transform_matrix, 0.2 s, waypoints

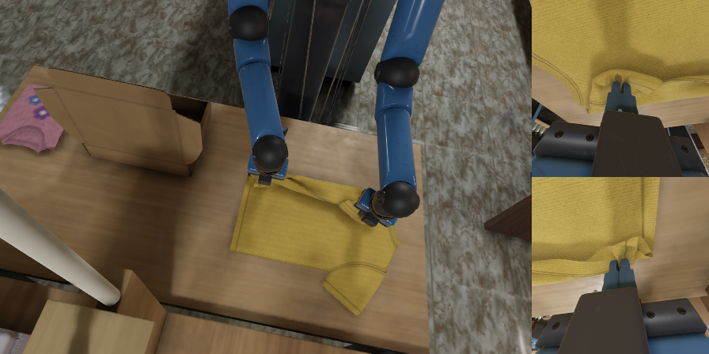R 453 22 34, -31 -4 -95, 14 -99 0, 4. L 472 306 44, -30 -5 -95, -23 -97 12, 3. Base. Camera 955 99 901, -49 -7 -87, -32 94 10
right matrix: 0.939 0.144 -0.311 0.453 0.137 -0.990 -0.042 0.022 -0.314 -0.003 -0.949 0.034; gripper: 0.004
left matrix: 0.925 -0.231 -0.301 0.472 -0.256 -0.966 -0.046 0.306 -0.280 0.120 -0.953 0.044; gripper: 0.003
base: 0.000 0.000 0.000

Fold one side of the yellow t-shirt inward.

right matrix: 0.937 0.144 -0.319 0.453 0.138 -0.990 -0.040 0.023 -0.321 -0.007 -0.947 0.033; gripper: 0.006
left matrix: 0.914 -0.250 -0.318 0.475 -0.279 -0.959 -0.047 0.306 -0.293 0.132 -0.947 0.040; gripper: 0.000
